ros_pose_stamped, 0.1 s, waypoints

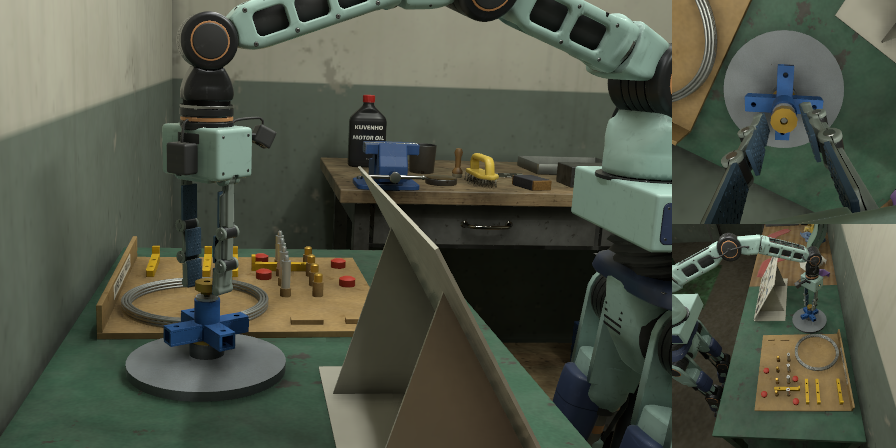R 684 181 978, 0 0 -100, -74 68 0, 40. Base. Camera 640 1147 1249, -12 -97 -21, -99 11 4
pose: {position: {x: 0.6837, y: 0.1807, z: 0.9782}, orientation: {x: 0.403, y: -0.915, z: -0.001, w: 0.002}}
gripper: {position: 0.0396}
base: {forward: 0.0000, left: 0.0000, turn_left: 0.000}

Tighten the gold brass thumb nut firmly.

pose: {position: {x: 0.6838, y: 0.1804, z: 0.9780}, orientation: {x: 0.406, y: -0.914, z: 0.001, w: 0.001}}
gripper: {position: 0.0421}
base: {forward: -0.0001, left: -0.0001, turn_left: 0.000}
